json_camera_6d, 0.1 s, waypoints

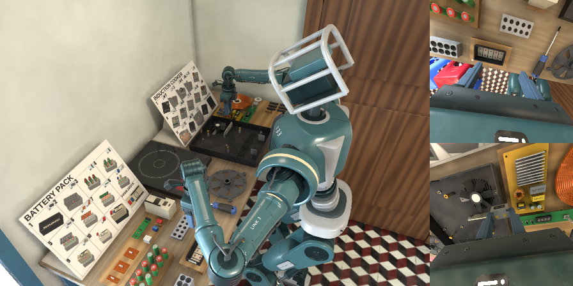R 69 -169 1715, 1 82 58, 41 -53 74, 33. L -58 241 1104, 4 77 64, 40 -60 69, 80. Base. Camera 1856, -4 -77 -64
{"right": {"position": [0.069, -0.169, 1.715], "rotation": [-0.913, -0.228, 0.338, 0.407, -0.532, 0.742], "gripper": 0.033}, "left": {"position": [-0.058, 0.241, 1.104], "rotation": [-0.914, -0.227, 0.336, 0.403, -0.600, 0.691], "gripper": 0.080}, "base": [0.000, 0.000, 0.000]}

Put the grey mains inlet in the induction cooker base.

{"right": {"position": [0.025, -0.148, 1.693], "rotation": [-0.913, -0.230, 0.336, 0.407, -0.530, 0.744], "gripper": 0.000}, "left": {"position": [-0.059, 0.241, 1.104], "rotation": [-0.909, -0.238, 0.343, 0.415, -0.603, 0.682], "gripper": 0.080}, "base": [0.000, 0.000, 0.000]}
